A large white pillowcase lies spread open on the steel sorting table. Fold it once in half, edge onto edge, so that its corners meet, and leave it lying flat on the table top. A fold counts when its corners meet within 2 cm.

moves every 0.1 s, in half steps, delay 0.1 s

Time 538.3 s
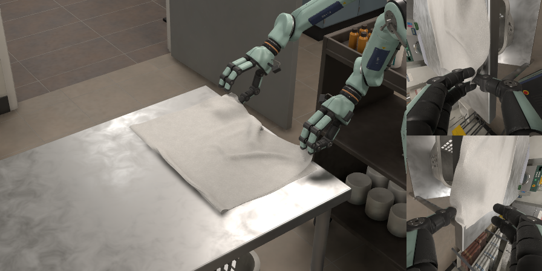C535 R527788729436562455449421464080t500448677i515550678m485550678e644695744 L578787649439566457554575538000t500508674i515492674m485494673e624672623

R523518501
R526520495
R530520486
R532520476
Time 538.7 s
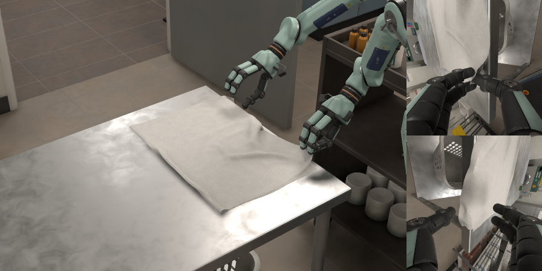C535 R532792728435562455449421464080t500448677i515550678m485550678e648696746 L578787649439566457554575538000t500508674i515492674m485494673e624672623

R529518470
R524516467
R520512465
R517508465
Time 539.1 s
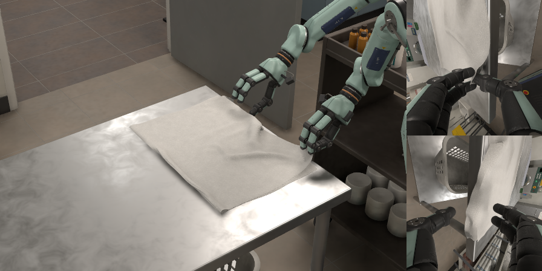C535 R537795722435562455449421465080t500448677i515550678m485550678e651697747 L578787649439566457554575538000t500508674i515492674m485494673e624672623

R515504467
R512504472
R508502479
R503502489
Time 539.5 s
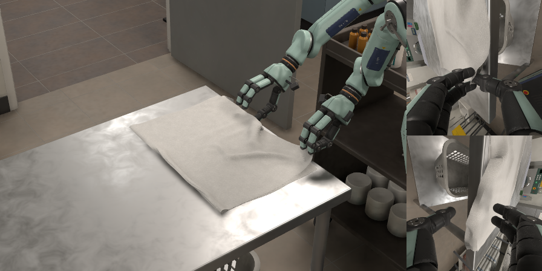C535 R540796715435562455449421464080t500448677i515550678m485550678e654697747 L578787649439566457554575538000t500508674i515492674m485494673e624672623

R502500496
hold
hold
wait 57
R491500508
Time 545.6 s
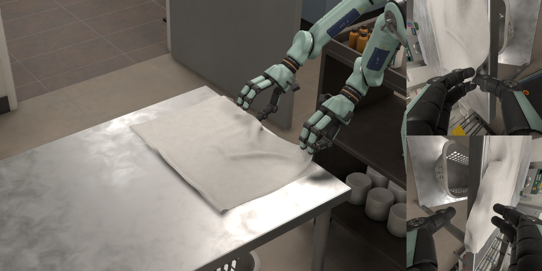C535 R540796715436562455449421465080t500448677i515550678m485550678e654697747 L578787649439566457554575538000t500508674i515493674m485494673e624672623

R482502516
R474502524
R469502529
R466502528
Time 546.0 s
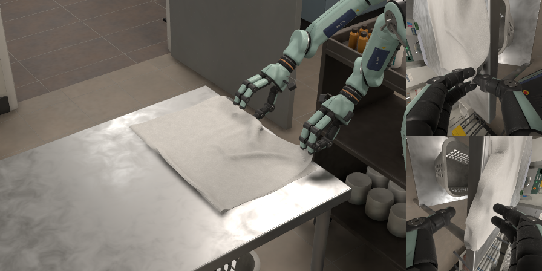C535 R537797718436562455449421465080t500448677i515550678m485550678e651698747 L578787649439566457554575538000t500508674i515493674m485494673e624672623

R471502527501500499500
R472502523
R472500517
R475500515
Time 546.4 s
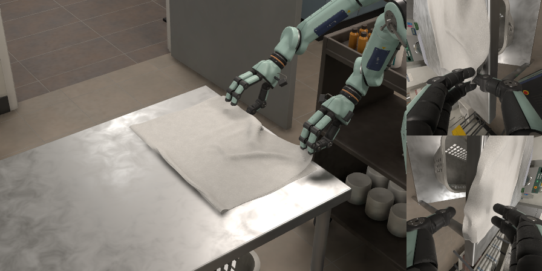C535 R530797724436562455449422464080t500448677i515550678m485550678e644701745 L578787649439566457554575538000t500508674i515493674m485494673e624672623

R478498515
R481498509
R483498502
R487498498
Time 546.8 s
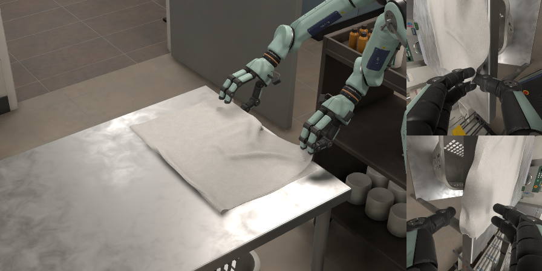C535 R526797727436562455449422464080t500448677i515550678m485550678e641702744 L578787649439566457554575538000t500508674i515493674m485494673e624672623

R492498494
R496500496
hold
hold
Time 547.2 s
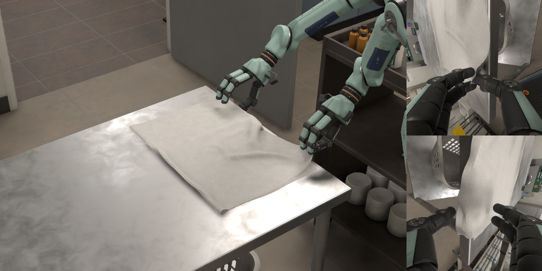C535 R524797726436562455449422464080t500448677i515550678m485550678e640702744 L578787649439566457554575538000t500508674i515493674m485494673e624672623

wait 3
R499498499
R494498497
R492498497
R493500498
